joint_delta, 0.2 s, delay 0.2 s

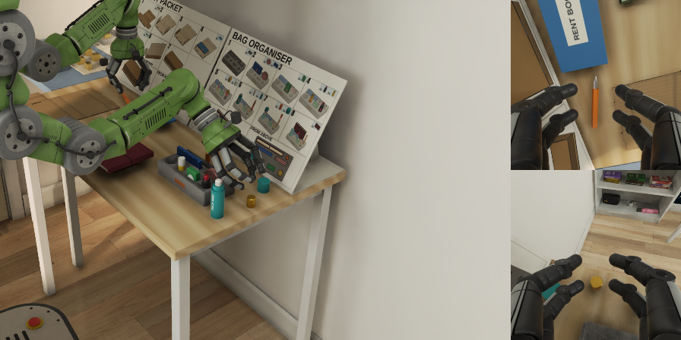R joints -16 0 42 59 93 113 -50, 588 -248 80, 30 -71 -64, -92 -39 0, 32, tips 18 -24 147, 18 24 147, -18 24 147, -18 -24 146. L joints 17 19 27 66 119 149 93, 558 342 70, 0 -1 -100, -99 16 0, 45, tips 18 30 146, 18 -30 146, -18 -31 147, -18 30 147. Torso joints 637. Base. Camera -134 -1261 878, 50 69 -53, 83 -56 6

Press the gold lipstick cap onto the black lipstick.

R511511468491529459539500t500501500i500500500m500500500r500500500 L500500500500500500500501t500500500i500500500m500500500r500501500 B500500500
